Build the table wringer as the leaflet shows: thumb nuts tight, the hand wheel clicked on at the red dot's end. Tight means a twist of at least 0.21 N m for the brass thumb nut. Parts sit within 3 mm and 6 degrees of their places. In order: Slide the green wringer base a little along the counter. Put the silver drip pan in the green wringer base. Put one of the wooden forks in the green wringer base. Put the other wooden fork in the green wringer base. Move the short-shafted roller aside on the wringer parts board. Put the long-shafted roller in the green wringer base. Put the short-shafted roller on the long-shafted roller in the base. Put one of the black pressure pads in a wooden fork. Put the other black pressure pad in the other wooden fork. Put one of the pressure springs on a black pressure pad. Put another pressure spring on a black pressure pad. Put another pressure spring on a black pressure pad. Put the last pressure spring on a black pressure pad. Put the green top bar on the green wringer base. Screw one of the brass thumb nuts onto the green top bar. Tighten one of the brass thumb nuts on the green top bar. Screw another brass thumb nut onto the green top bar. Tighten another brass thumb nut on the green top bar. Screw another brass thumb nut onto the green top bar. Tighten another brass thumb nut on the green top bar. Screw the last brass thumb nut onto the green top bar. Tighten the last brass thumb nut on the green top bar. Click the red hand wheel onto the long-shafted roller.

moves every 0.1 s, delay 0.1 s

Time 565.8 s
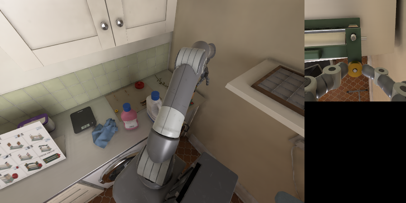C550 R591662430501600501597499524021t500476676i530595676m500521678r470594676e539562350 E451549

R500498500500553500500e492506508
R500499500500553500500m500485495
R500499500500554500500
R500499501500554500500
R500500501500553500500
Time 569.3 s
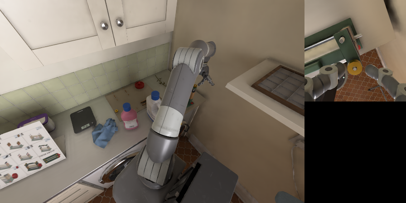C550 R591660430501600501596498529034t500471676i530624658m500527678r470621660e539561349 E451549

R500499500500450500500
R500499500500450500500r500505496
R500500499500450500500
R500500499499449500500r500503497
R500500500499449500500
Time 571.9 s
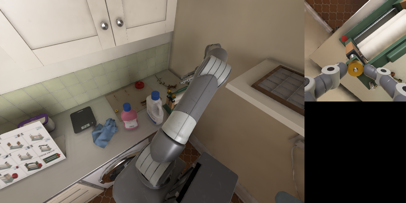C550 R593662431491600502402491519026t500475675i530623658m500523677r470622660e560567341 E451549

R499500499500519499500m500501501
R499500499499527499500t500501500i500499501m500497499r500503497
R499499500498536498500t500504498i500495505m500490496r500500499
R498499500497543496500t500508497i500493506m500484494r500496503
R499499500497546497500t500509497i500493506r500493505e486493504
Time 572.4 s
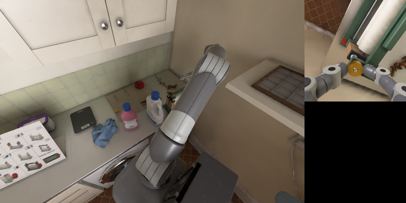C550 R592662430495600503424494565023t500476676i530623659m500522677r470619662e554562342 E451549

R499498500498548498500t500510496i500492506m500485495r500494504
R500499499498549499500i500492506m500486496r500497502
R500499499499550499500i500492506r500499500
R499498500500551500500t500510497i500492505
R499498500500551500500i500492505m500486495
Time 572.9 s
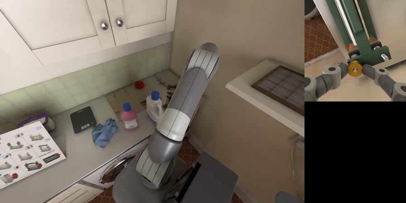C550 R592662429500600502508498600021t500476675i530611668m500521677r470604672e547561345 E451549

R499499500500551500500i500493504
R499499500500551500500i500493504r500505497e490500505
R499498500500551500500
R500499500500550500500i500495502
R500499500500551500500
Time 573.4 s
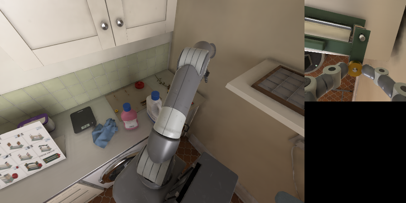C550 R591662430501600501588499548021t500476676i530600674m500521677r470606672e540561349 E451549

R499499500500552500500i500497501
R500499501500553500500i500496501
R500499501500553500500t500509497m500487496
R500499501500553500500
R500500500500554500500
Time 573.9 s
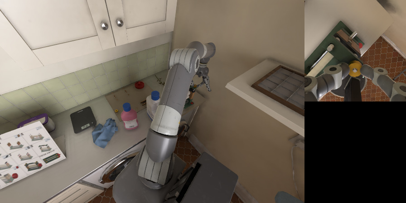C550 R591662431501600500587499450018t500478675i530594676m500519677r470607671e534565354 E451549

R500500500500554500500
R500500500500553500500e494507507
R501500500499553500500
R501500501497553500500
R501501501495553500500
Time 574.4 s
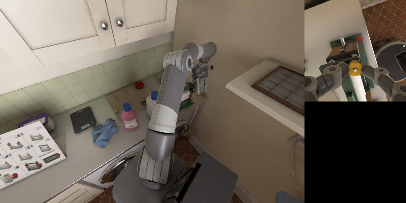C550 R591662431500600498501498400021t500477676i530594676m500521678r470607671e530571360 E451549

R501501501495554501500
R501501500497551502500
R501501499498542502500
R501501499499531501500
R501501499500516500500m500483493
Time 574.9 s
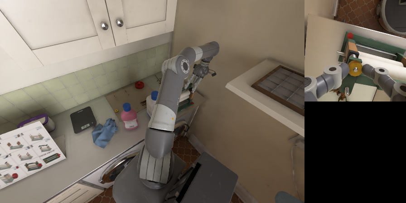C550 R592662431493600494421491439021t500478675i530594676m500521678r470607671e531578363 E451549

hold
hold
hold
R500500500500498500500t500508497m500484494
R500499499500495500500t500504499m500493498
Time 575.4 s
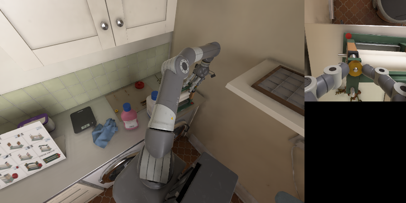C550 R592662431493600495417491445021t500478675i530594676m500521678r470607671e531578363 E451549

R500497499501487498500t500499500m500501500
R499496499503476497500t500498500m500502500
R498495499504463497500t500497500m500502500
R499495500504452497500t500496500m500504500
R499498500503447498500i500504498r500502499e503483489
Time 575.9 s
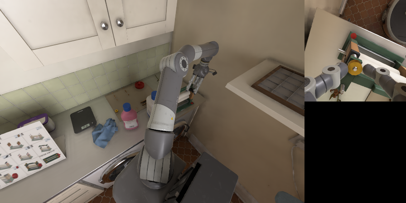C550 R592660431499600498460498408027t500474676i530594676m500524678r470607671e528571360 E451549

R499499500501447499500i500512494r500507495
R500499500500447500500t500498500i500516491r500508494
R500500500500447500500i500520488r500508494
R500500500500447500500r500509493
R499499500500447500500i500510494r500509492
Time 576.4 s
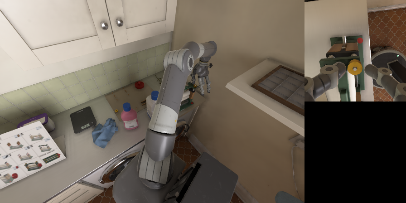C550 R591660431501600499559499419033t500471676i530616664m500527679r470617663e532566355 E451549

R499499499500447500500i500508494r500507494
R499499499500447500500i500506495r500504496
R500500499500447500500r500505496
R500500500500447500500i500504496e514493490
R500500500500448500500
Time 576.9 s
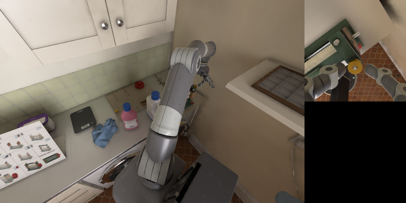C550 R591660430502600501600498509033t500471676i530622660m500527679r470624658e538561350 E451549

R501500499500449500500r500501499
R500500500500450500500
R500499500500450500500i500504496
R500499500500450500500
R500499500500450500500
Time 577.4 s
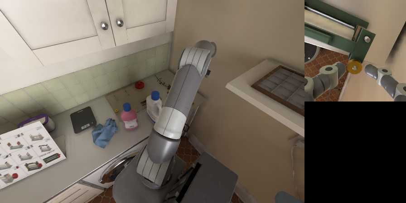C550 R592660430501600502547498588033t500471676i530622659m500527679r470625657e544560346 E451549

R500500500500449500500i500503497
R500500500500449500500
R501500499499450500500
R501500499499452500500i500503497
R500501500500452500500e514505495
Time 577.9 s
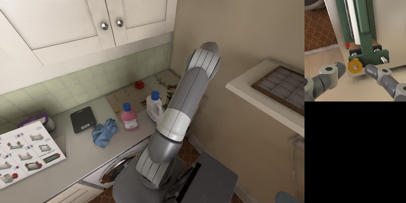C550 R592660430499600501454499589033t500471676i530621660m500527679r470625657e551561343 E451549

R500500500500452500500
R500500500500454500500
R500502500500460500500i500503497
R500503500500469501500
R500503500501480503500
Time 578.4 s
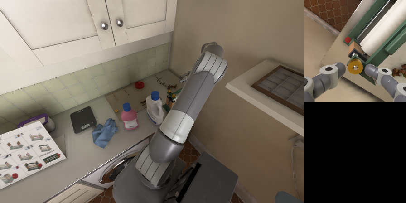C550 R593661431498600500404498528033t500471676i530620661m500527679r470625657e556564342 E451549

R501504500501488504500i500503497
R501503500501494505500
R501502500501497504500i500503497
Ri500506494
R499500500500500501500
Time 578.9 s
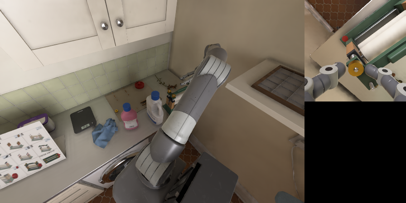C550 R593662431492600501401491515033t500471676i530618663m500527679r470625657e560567342 E451549

R499499500
hold
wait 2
R500500499
hold
R500500499
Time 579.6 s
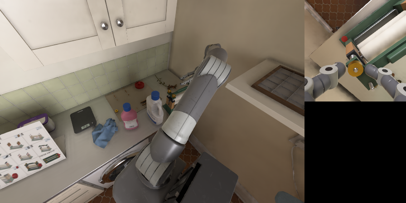C550 R593662431491600501402491515033t500471676i530619662m500527679r470625657e560567341 E451549

hold
hold
R499500500500501500500t500501500m500497499
R500500500500503500500t500510500m500494499
R500500500500506500500m500494500
R500500500500509500500t500505500
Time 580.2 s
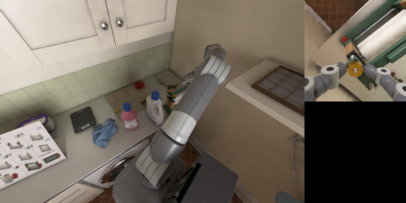C550 R593662430491600502402491520024t500477676i530619662m500523678r470625657e560567341 E451549

R499500500500517500500t500501499m500498499
R499500500500526499500t500504498i500504497m500491497r500496503
R499499500499535498500t500509496i500499500m500485494r500493506
R499498500497541497500t500510496i500495504m500484494r500493506
R499498500497545497500t500511496i500492506m500484494r500492506
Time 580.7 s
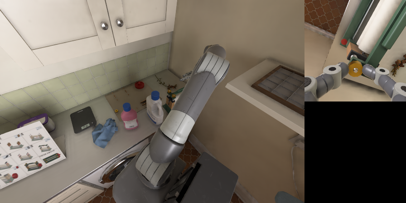C550 R593662430495600503427494569021t500477676i530618663m500522678r470619661e555563342 E451549

R499498500497547497500i500492506r500492506e486494505
R499498500498549498500i500492505m500485495r500492506
R500498500499550499500i500492505r500492505
R500498500500551500500i500492505r500492505
R500498499500551500500i500492505r500492505
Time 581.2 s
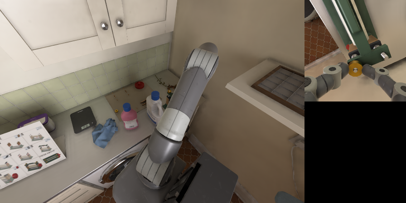C550 R592662429500600502514498599021t500477676i530606671m500521677r470607670e547561345 E451549

R500498499500551500500i500493503r500492505
R500498500500551500500
R500498499500551500500i500497501
R500498499500551500500i500496502
R500498500500551500500
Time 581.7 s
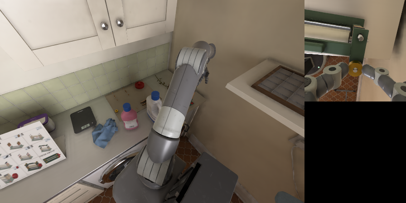C550 R591662429501600501591498542021t500477676i530598675m500521678r470599675e539561349 E451549

R500498500500551500500e492505507
R500498499500553500500
R500499499500554501500t500510497
R500500500500554500500
R500500500500553500500m500487495
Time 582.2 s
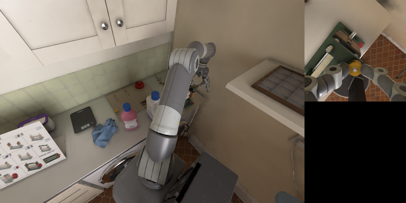C550 R591662430501600500583499445018t500478676i530595676m500519677r470599675e534565354 E451549

R500500500500553500500m500486495
R501500500500554500500
R500501499499554500500
R500503499497554500500
R501504500495554500500t500509497m500489496r500500499
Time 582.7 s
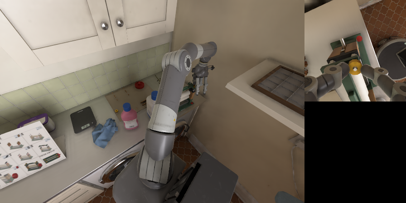C550 R591661431500600498495498400017t500478676i530595676m500518677r470599675e529570359 E451549

R501505500494554502500t500504499i500504498m500497500r500503498
R501507500496552503500i500509495m500498500r500506496e508519508
R501507499498544502500i500511494r500508495e505510504
R499507499499534501500i500510494r500507496
R498507500499519500500i500507496r500506497
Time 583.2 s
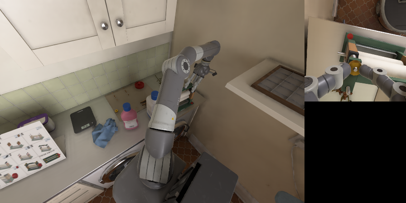C550 R593660431493600495420492441014t500480675i530605671m500517676r470606670e531577363 E451549

Ri500505497r500504498
R498507500500501501500r500502498
R498507501500500501500
Rm500498500r500501499
R498506501500498500500t500501500m500499500r500501500
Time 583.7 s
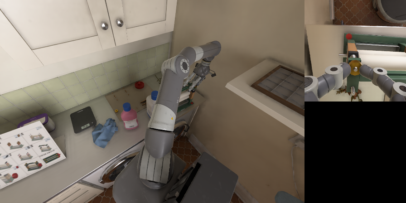C550 R593660431493600495416492446014t500480675i530610668m500517676r470610668e531577363 E451549

R498505501500495500500t500499500i500499500m500501500r500500501
R497504500501486499500t500497500m500502500
R497502500502475498500t500496500m500504500
R497500499503462497500t500495500m500505501
R499499499504451497500t500493501i500507496m500508502r500506495
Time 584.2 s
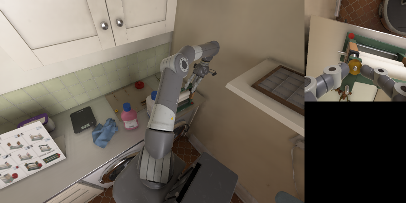C550 R592660431498600497442496419021t500476675i530609668m500520676r470610668e528573361 E451549

R499499500503447499500t500493501i500512492r500510492
R500500500501446500500t500496500i500512492r500511491
R500500500500446500500t500498500i500508494r500509493
R500499500500447500500i500504496
R499500499500447500500i500502498r500503498
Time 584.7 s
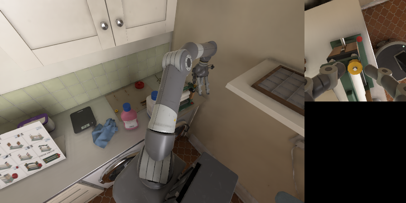C550 R591660431501600499541499409032t500471676i530622659m500526678r470624658e531567357 E451549

R500500499501447500500i500504497
R500500499500447500500
R500499499500447500500i500503497r500501499e512491490
R500500500500447500500i500501499r500502498
R500500500500447500500
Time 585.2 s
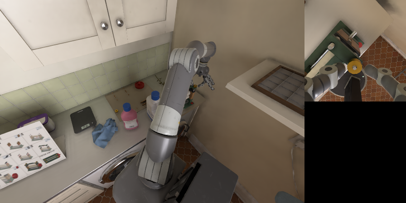C550 R591660430501600500599499489032t500471676i530625657m500526678r470623659e537562352 E451549

R499500500500448500500
R499500499500449500500
R500500499500450500500
R501499500500451500500
R500501500500456500500
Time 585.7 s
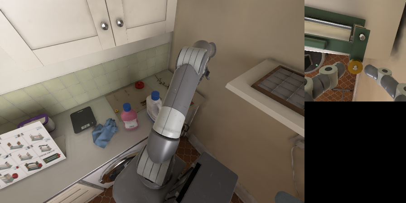C550 R591660429501600501564498577032t500471676i530625657m500526678r470623659e542560347 E451549

R500503499500464500500
R500503499500475500500
R500503500500485501500
R500503500500492501500
R500502500500496500500
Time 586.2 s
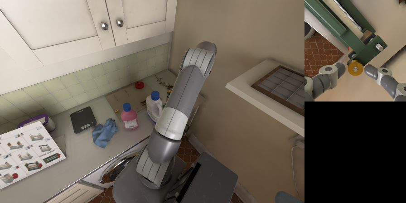C550 R592662429500600502524498597032t500471676i530625657m500526678r470623659e546561346 E451549

hold
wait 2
Rt500502500m500499500r500502498
Rt500504500m500496500
Rt500504500
Rt500504500m500496500
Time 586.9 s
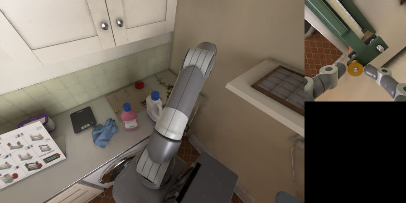C550 R592662429500600502523498597028t500473676i530625657m500524678r470622659e546561346 E451549

Rt500504500m500501500
Rt500499500m500500501
Rt500508497i500497503m500486495r500501499
Rt500519493i500493506m500469487r500498502
Rt500529487i500493506m500457477r500494504
Ri500492506r500492506
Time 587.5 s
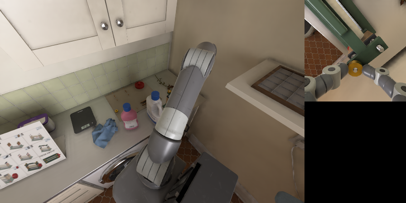C550 R592662429500600502523498597021t500477675i530619662m500521677r470618663e546561346 E451549

Rt500528487i500492506m500458477r500492506
R499499500500505500500i500492506r500496503
R499499501501511500500t500527488i500492505m500459479e500498498
R499499501501517499500t500522491i500492505m500466484r500499501
R499499501501522499500t500518493i500492505m500472488r500498501
